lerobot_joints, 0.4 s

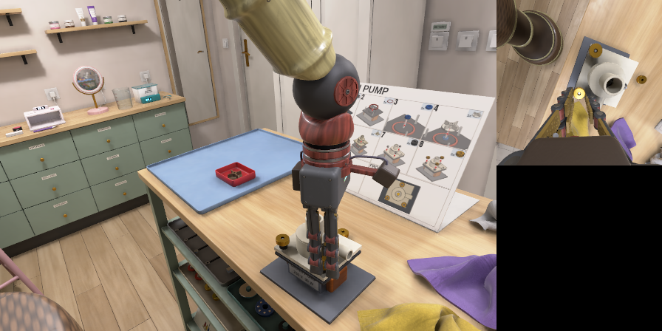R joints 14 11 35 97 0 37 -127, 538 -125 99, 1 0 -100, 92 40 0, 24. Torso joints 255. Camera 209 -385 466, 54 73 -42, 77 -63 -11
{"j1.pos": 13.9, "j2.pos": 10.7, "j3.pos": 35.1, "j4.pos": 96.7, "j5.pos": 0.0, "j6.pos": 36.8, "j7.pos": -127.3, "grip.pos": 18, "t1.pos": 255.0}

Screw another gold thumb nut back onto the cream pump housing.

{"j1.pos": 14.3, "j2.pos": 9.7, "j3.pos": 35.5, "j4.pos": 97.9, "j5.pos": 0.5, "j6.pos": 36.2, "j7.pos": -72.6, "grip.pos": 12, "t1.pos": 255.0}
